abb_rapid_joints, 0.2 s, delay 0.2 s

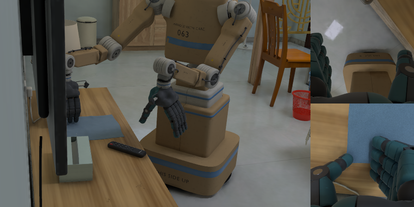R joints 49 29 53 26 -94 -56, 666 -396 488, 1 0 -100, 60 80 1, 40, tips 0 -35 180, 43 31 183, 14 31 183, -14 31 183, -43 31 183. L joints 45 -8 81 -4 -116 106, 576 69 534, -5 0 -100, 0 -100 0, 156, tips 0 97 180, 43 -93 183, 14 -93 183, -14 -93 183, -43 -93 183. Torso joints 239. Camera 2082 771 1268, -84 -41 -36, -46 89 6
T_ROB_R: MoveAbsJ [49.4,28.6,53.4,25.9,-93.5,-55.7], vmax, fine, tool0;
T_ROB_R: g_MoveTo 39.9;
T_ROB_R: Set_thumb [0.0,-34.8,179.6];
T_ROB_R: Set_index [42.7,30.9,183.2];
T_ROB_R: Set_middle [14.2,30.9,183.2];
T_ROB_R: Set_ring [-14.2,30.9,183.2];
T_ROB_R: Set_little [-42.7,30.9,183.2];
T_ROB_L: MoveAbsJ [45.0,-8.3,80.9,-3.8,-116.0,105.8], vmax, fine, tool0;
T_ROB_L: g_MoveTo 156.4;
T_ROB_L: Set_thumb [0.0,96.6,180.2];
T_ROB_L: Set_index [42.7,-93.4,183.4];
T_ROB_L: Set_middle [14.2,-93.4,183.4];
T_ROB_L: Set_ring [-14.2,-93.4,183.4];
T_ROB_L: Set_little [-42.7,-93.4,183.4];
Set_torso [238.7];

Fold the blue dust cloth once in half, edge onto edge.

T_ROB_R: MoveAbsJ [49.4,28.4,52.3,25.7,-92.5,-56.0], vmax, fine, tool0;
T_ROB_R: g_MoveTo 37.2;
T_ROB_R: Set_thumb [0.0,-31.4,179.5];
T_ROB_R: Set_index [42.7,29.9,183.2];
T_ROB_R: Set_middle [14.2,29.9,183.2];
T_ROB_R: Set_ring [-14.2,29.9,183.2];
T_ROB_R: Set_little [-42.7,29.9,183.2];
T_ROB_L: MoveAbsJ [45.1,-8.2,80.7,-3.8,-115.9,105.8], vmax, fine, tool0;
